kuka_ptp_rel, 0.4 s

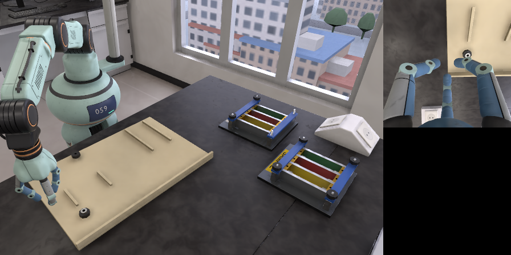R joints 40 61 43 2 73 -96, 526 -443 132, -1 0 -100, 57 82 0, 32, tips 0 -24 146, 21 12 147, -20 12 146. Torso joints 322. Base. Camera 1169 -585 733, -55 61 -58, 74 67 0

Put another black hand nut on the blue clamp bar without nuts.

PTP_REL {A1 -1.50, A2 -2.19, A3 4.29, A4 0.05, A5 -2.33, A6 37.72}
